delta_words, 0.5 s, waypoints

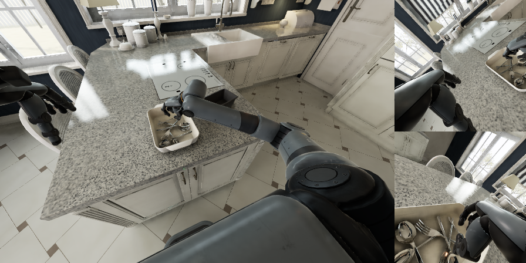R -123 452 484, -12 99 7, -82 -14 55, 8, tips 18 29 107, 25 64 109, 6 44 75, -13 40 67. L -344 237 234, 0 100 0, 38 0 -92, 96, tips 17 13 122, 29 -106 123, 6 -107 125, -18 -107 121. Camera 556, 0 76 65, 100 0 0

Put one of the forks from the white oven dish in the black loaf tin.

R left 26 down 21 away 3 ccw 2 open 1t500500500i501500500m500500500r500500500 L right 0 tipaway 0
